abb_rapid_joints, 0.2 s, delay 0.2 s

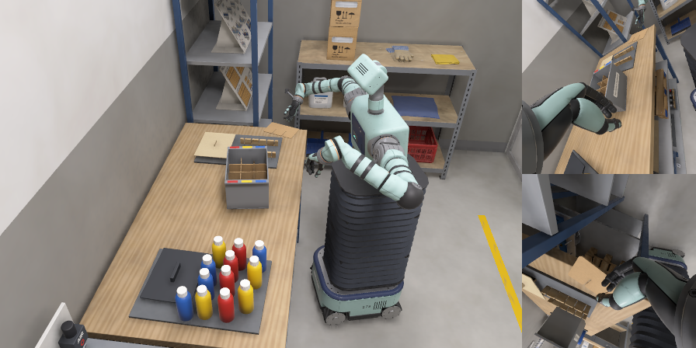R joints -23 77 10 65 -59 93 -128, 323 -579 49, 66 75 7, -4 12 -99, 14, tips 13 26 104, 18 52 105, 3 53 105. L joints 17 97 19 122 148 -84 6, 363 280 282, 4 -4 -100, -50 86 -6, 12, tips 12 -27 105, 17 -52 105, 4 -51 106. Torso joints 243. Base. Camera 725 1623 1307, -9 -80 -60, -99 12 -1
T_ROB_R: MoveAbsJ [-22.7,76.8,10.0,65.1,-59.4,92.9,-128.1], vmax, fine, tool0;
T_ROB_R: g_MoveTo 13.7;
T_ROB_R: Set_thumb [12.9,26.1,104.3];
T_ROB_R: Set_index [17.6,52.3,105.0];
T_ROB_R: Set_middle [3.5,52.6,105.2];
T_ROB_L: MoveAbsJ [17.3,97.0,18.9,122.1,147.7,-84.0,5.7], vmax, fine, tool0;
T_ROB_L: g_MoveTo 11.8;
T_ROB_L: Set_thumb [12.1,-27.1,104.8];
T_ROB_L: Set_index [17.5,-51.6,105.4];
T_ROB_L: Set_middle [3.5,-51.5,105.6];
Set_torso [242.6];
Set_base [0.0,0.0,0.0];

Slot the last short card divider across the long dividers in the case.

T_ROB_R: MoveAbsJ [-14.8,74.3,2.4,59.4,-65.3,93.2,-138.6], vmax, fine, tool0;
T_ROB_R: g_MoveTo 13.6;
T_ROB_R: Set_thumb [13.0,25.8,104.7];
T_ROB_R: Set_middle [3.5,52.3,105.7];
T_ROB_L: MoveAbsJ [17.3,97.0,19.1,122.2,147.7,-84.1,5.8], vmax, fine, tool0;
T_ROB_L: g_MoveTo 11.7;
T_ROB_L: Set_thumb [12.1,-26.9,104.9];
T_ROB_L: Set_middle [3.6,-51.5,105.6];
Set_base [0.0,-0.1,0.0];
